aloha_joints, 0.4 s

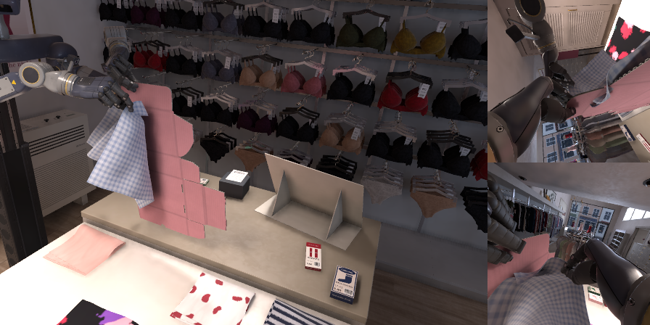R joints 30 88 -62 66 67 -38 34, 737 -84 536, 46 53 -72, 83 4 56, 0, tips 10 44 123, 21 41 122, 6 57 130, -10 43 56, -22 42 51. L joints 9 85 -35 71 51 -74 -59, 674 17 569, 82 6 -57, -11 99 -5, 0, tips 15 -39 125, 24 -52 126, 6 -54 125, -10 -43 56, -22 -42 51. Torso joints 747. Base. Camera 1460 -783 820, -40 82 -41, 88 46 7
[0.153, 1.483, -0.603, 1.242, 0.885, -1.290, -1.034, 0.00, 0.015, -0.039, 0.125, 0.024, -0.052, 0.126, 0.006, -0.054, 0.125, -0.010, -0.043, 0.056, -0.022, -0.042, 0.051, 0.518, 1.541, -1.086, 1.154, 1.172, -0.670, 0.590, 0.00, 0.010, 0.044, 0.123, 0.021, 0.041, 0.122, 0.006, 0.057, 0.130, -0.010, 0.043, 0.056, -0.022, 0.042, 0.051, 0.747, 0.000, 0.000, 0.000]

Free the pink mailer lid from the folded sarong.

[0.153, 1.483, -0.603, 1.244, 0.883, -1.289, -1.034, 0.00, 0.016, -0.049, 0.122, 0.023, -0.046, 0.124, 0.006, -0.050, 0.123, -0.010, -0.043, 0.056, -0.021, -0.042, 0.050, 0.518, 1.541, -1.086, 1.155, 1.171, -0.670, 0.591, 0.00, 0.016, 0.056, 0.119, 0.021, 0.040, 0.122, 0.005, 0.041, 0.122, -0.010, 0.044, 0.055, -0.021, 0.042, 0.051, 0.747, 0.000, 0.000, 0.000]
